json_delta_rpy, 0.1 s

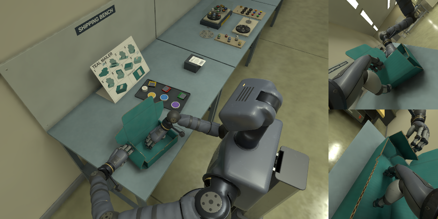R 469 -110 17, 21 -6 -98, 35 94 2, 87, tips 14 -5 124, 19 94 126, 4 99 125, -12 100 122, -27 98 105. L 536 69 104, 10 -61 -79, 22 78 -58, 56, tips 15 -11 124, 21 -81 126, 4 -83 125, -13 -83 122, -26 -81 111. Base. Camera 107 454 1152, 30 -56 -77, -88 -47 -1

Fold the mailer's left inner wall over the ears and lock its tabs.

{"right": {"grip": 0.92}, "left": {"position": {"x": -3.5, "y": -14.5, "z": -6.2}, "rotation": {"roll": 4.5, "pitch": -3.2, "yaw": 0.8}}}
